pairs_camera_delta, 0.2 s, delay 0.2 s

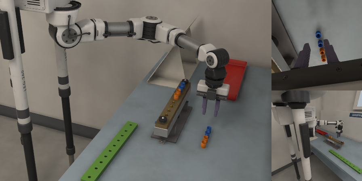R 286 83 1346, -1 88 48, 93 18 -31, 33. Base. Camera 797, 3 -88 -47

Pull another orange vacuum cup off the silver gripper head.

position x=-54 y=-71 z=+6 rotation rx=+0.1 ry=-0.2 rz=+0.2 | base forward=+0 left=+0 turn_left=+0.0
